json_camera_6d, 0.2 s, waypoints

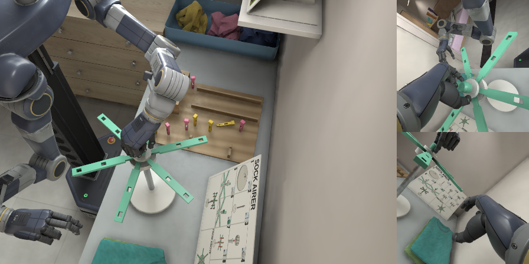R -357 267 813, 54 57 62, 84 -28 -46, 70, tips 15 4 125, 24 89 126, 6 89 125, -10 40 66, -21 39 60. L -163 49 854, 4 62 78, 89 -38 26, 26, tips 15 -19 124, 15 -75 126, 6 -43 74, -10 -41 66, -22 -39 59. Base. Camera 1893, 3 -51 -86
{"right": {"position": [-0.357, 0.267, 0.813], "rotation": [0.088, -0.773, 0.628, 0.839, -0.282, -0.464], "gripper": 0.070, "thumb": [0.015, 0.004, 0.125], "index": [0.024, 0.089, 0.126], "middle": [0.006, 0.089, 0.125], "ring": [-0.010, 0.040, 0.066], "little": [-0.021, 0.039, 0.060]}, "left": {"position": [-0.163, 0.049, 0.854], "rotation": [-0.460, -0.683, 0.567, 0.887, -0.381, 0.261], "gripper": 0.026, "thumb": [0.015, -0.019, 0.124], "index": [0.015, -0.075, 0.126], "middle": [0.006, -0.043, 0.074], "ring": [-0.010, -0.041, 0.066], "little": [-0.022, -0.039, 0.059]}, "base": [0.000, 0.000, 0.000]}

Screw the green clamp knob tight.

{"right": {"position": [-0.356, 0.266, 0.813], "rotation": [0.083, -0.773, 0.629, 0.840, -0.286, -0.462], "gripper": 0.071, "thumb": [0.015, 0.003, 0.124], "index": [0.024, 0.089, 0.126], "middle": [0.006, 0.089, 0.125], "ring": [-0.010, 0.041, 0.065], "little": [-0.021, 0.039, 0.060]}, "left": {"position": [-0.163, 0.049, 0.853], "rotation": [-0.643, -0.617, 0.454, 0.766, -0.532, 0.361], "gripper": 0.026, "thumb": [0.015, -0.018, 0.124], "index": [0.015, -0.076, 0.125], "middle": [0.006, -0.043, 0.073], "ring": [-0.010, -0.041, 0.066], "little": [-0.021, -0.039, 0.059]}, "base": [0.001, 0.000, 0.000]}
